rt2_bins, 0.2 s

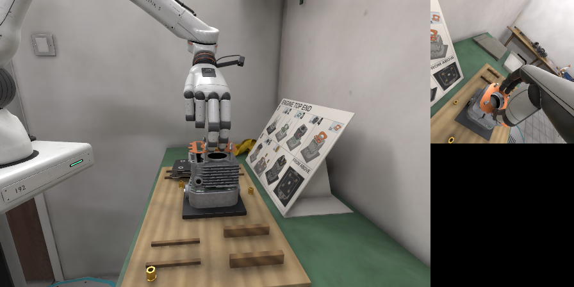R 581 152 993, -3 -1 -100, 33 -94 0, 61, tips 23 31 177, 30 112 178, 5 115 180, -14 57 94, -30 55 85. Base. Camera 686 -410 1144, -18 94 -28, 98 18 -1

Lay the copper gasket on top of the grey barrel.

0 128 128 117 128 128 128 169 128 128 128 128 128 128 128 128 128 128 128 128 128 128 128 128 128 128
